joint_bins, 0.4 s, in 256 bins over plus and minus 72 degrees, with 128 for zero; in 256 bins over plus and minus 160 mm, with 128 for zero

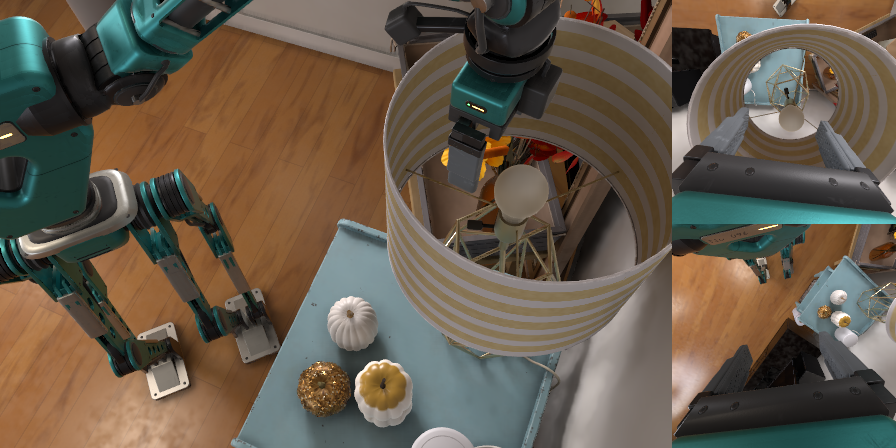R joints 156 1 -102 70 -24 105 -110, 280 47 1356, 0 0 -100, 0 100 0, 94. L joints -18 131 15 52 -54 107 -163, 388 562 1268, 0 -1 -100, -60 80 -1, 94. Torso joints 226. Camera 684 348 1809, -44 7 -89, 35 93 -10

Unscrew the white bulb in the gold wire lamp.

128 128 128 128 128 128 128 255 107 125 128 109 131 120 130 255 128
